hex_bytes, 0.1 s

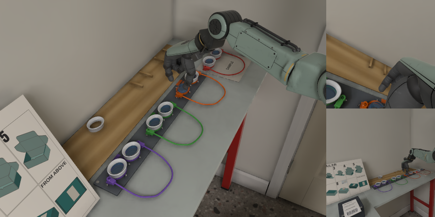R 48 623 841, -3 100 -1, -75 -2 66, 24, tips 19 27 149, 20 86 150, 8 52 90, -13 49 80. Base. Camera 1428, 0 66 75, 100 0 0

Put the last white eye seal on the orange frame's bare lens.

8F282D8037E185986EC60800800800800800800800800800800800800800800800
